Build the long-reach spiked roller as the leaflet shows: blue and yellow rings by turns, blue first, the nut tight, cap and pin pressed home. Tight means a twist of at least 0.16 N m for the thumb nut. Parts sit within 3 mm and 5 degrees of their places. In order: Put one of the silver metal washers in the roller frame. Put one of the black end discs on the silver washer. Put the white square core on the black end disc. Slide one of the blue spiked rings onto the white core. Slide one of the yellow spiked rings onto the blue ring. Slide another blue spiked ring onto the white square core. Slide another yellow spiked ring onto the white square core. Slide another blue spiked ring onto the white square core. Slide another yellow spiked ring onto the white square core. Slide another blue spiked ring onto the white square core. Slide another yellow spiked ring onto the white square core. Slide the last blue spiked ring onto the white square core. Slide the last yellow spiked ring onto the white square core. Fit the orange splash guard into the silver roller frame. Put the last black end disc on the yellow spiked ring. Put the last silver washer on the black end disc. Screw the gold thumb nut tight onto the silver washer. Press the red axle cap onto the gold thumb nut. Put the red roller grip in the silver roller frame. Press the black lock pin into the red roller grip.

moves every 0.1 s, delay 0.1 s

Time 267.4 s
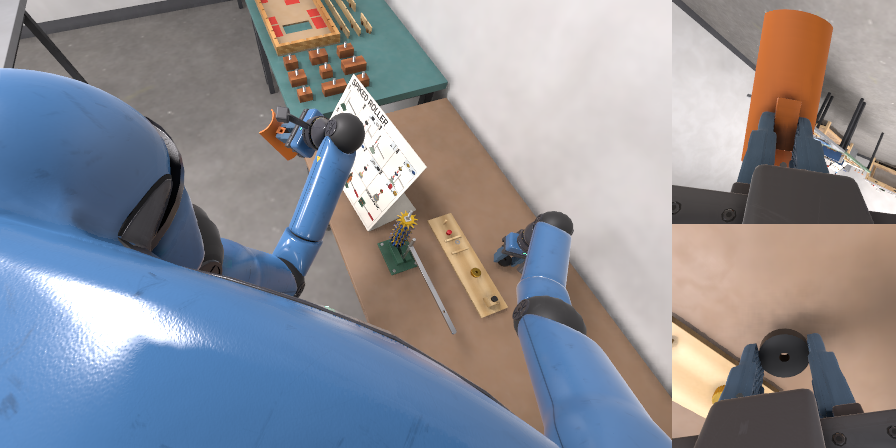C564 R629716327500600500596500473040e586628266 L465637381437556554456532416017e470649291

R499480500e500481500 L500480500e500480500
R500481500e500480500 L500480500e500480500
R500481500e501480500 L500481500e500480499
R500481499e501480500 L500481500e500480499
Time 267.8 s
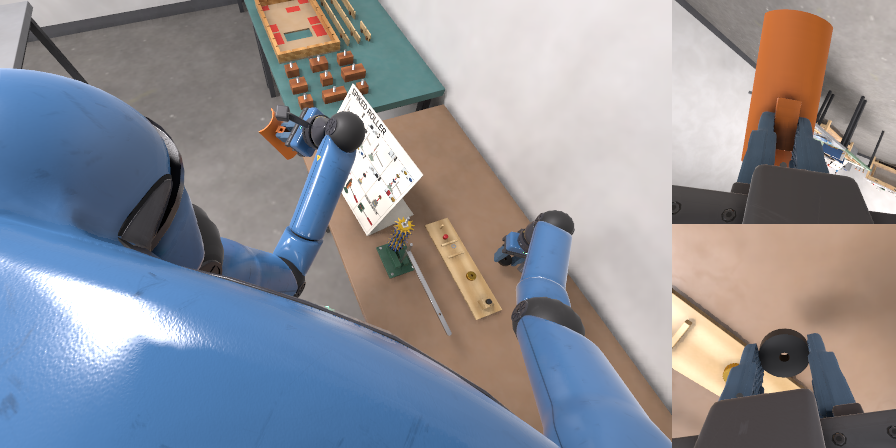C564 R628716327500600500596500473040e586628266 L465637381437556554456532416017e470649291

R500483499e502478501 L499483499e499480498
R500489500e503479503 L499489499e498484496
R500496500
hold
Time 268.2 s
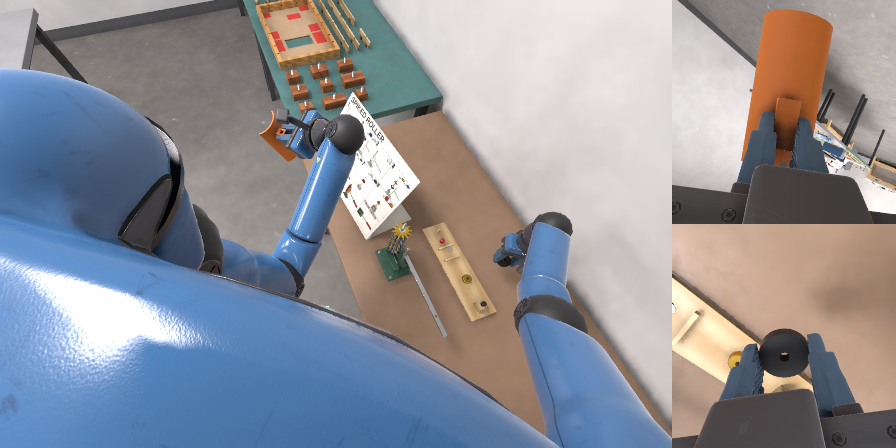C564 R628718327500600500596500473040e587627267 L465639381437556554456532416017e469649291

hold
hold
hold
R491492502501499500500
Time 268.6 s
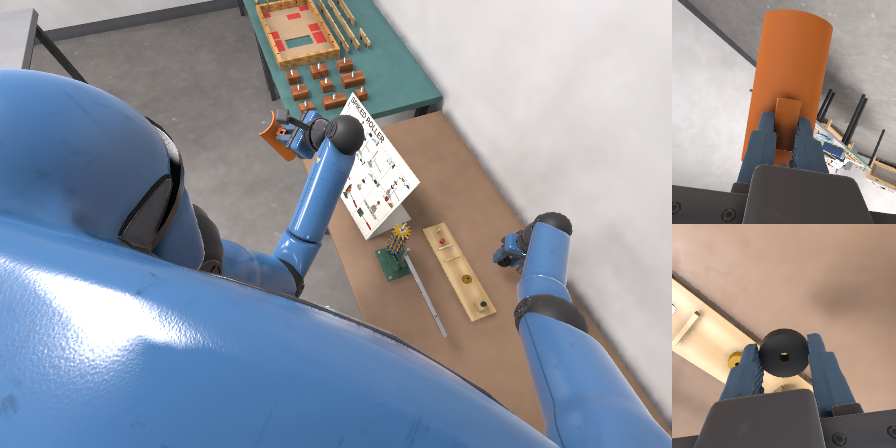C564 R628718327500600500596500473040e586627267 L465639381437556554456532416017e469649290

R481485504501497500500
R472479505500496500500
R467475506501495500500
R465473507501494500500
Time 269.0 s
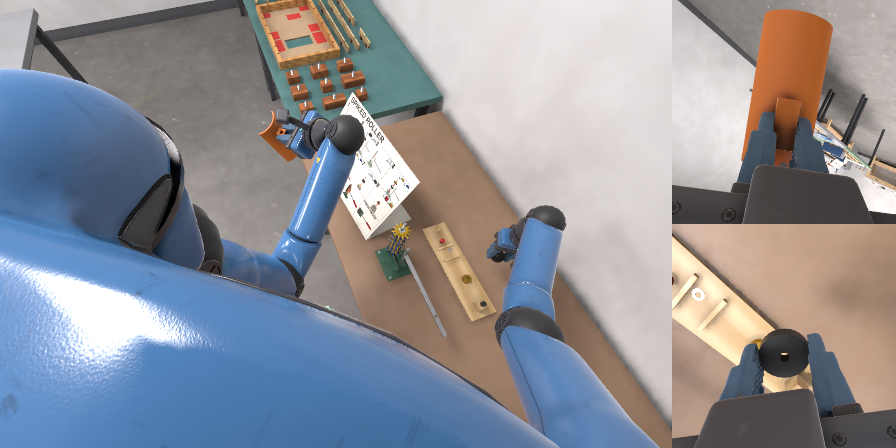C564 R617709330501600501598500478040e577635261 L465639381437556554456532416017e469649291

R465473507500494501500
R465473508500494501500
R465474508501494500500
R465474507501495500500
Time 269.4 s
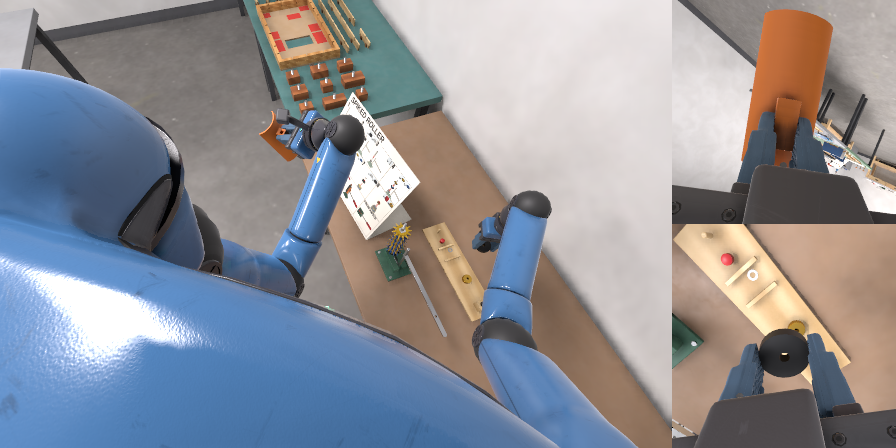C564 R602697333501600503599500487040e570639258 L465639381437556554456532416017e469649290

R465474507500495501500
R464475508500494501500
R463479509500495500500
R461484509499495500500
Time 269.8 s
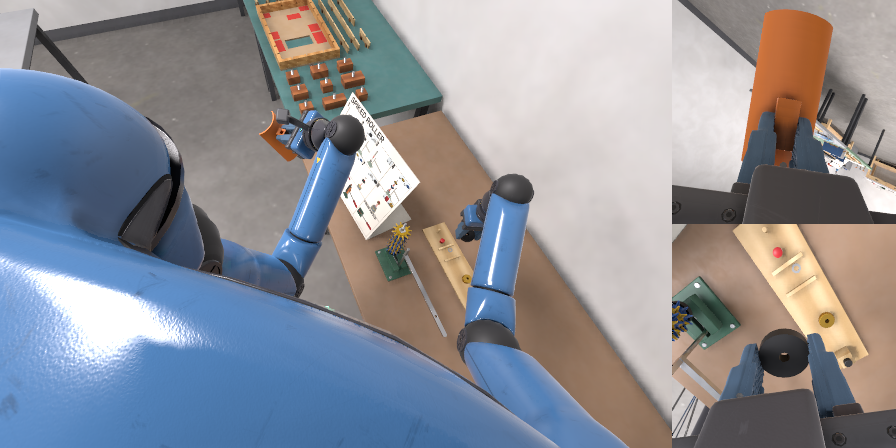C564 R586687337500600503600500495040e564640259 L465639381437556554456532416017e470649291

R459487510499495500500
R459488511499496500500
R459487510499496501500
R459488509499495501500
